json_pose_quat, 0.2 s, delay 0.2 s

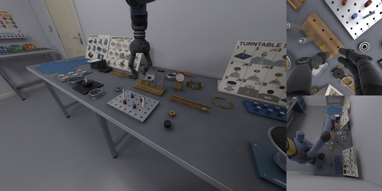R 707 -17 104, -1 0 -100, -15 99 1, 23, tips 0 -23 176, 15 22 178, -15 22 178. Base. Head -3 34. Camera 143 -7 314, 83 -4 -56, -5 -100 0
{"arm": {"position": [0.707, -0.017, 0.104], "rotation": [0.005, 0.078, -0.997, -0.003], "gripper": 0.023, "thumb": [0.000, -0.023, 0.176], "index": [0.015, 0.022, 0.178], "middle": [-0.015, 0.022, 0.178]}, "base": [0.000, 0.000, 0.000], "head": [-0.053, 0.594]}

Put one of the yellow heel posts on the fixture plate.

{"arm": {"position": [0.737, -0.030, 0.070], "rotation": [0.001, 0.077, -0.997, -0.001], "thumb": [0.000, -0.024, 0.177], "index": [0.015, 0.023, 0.178]}}
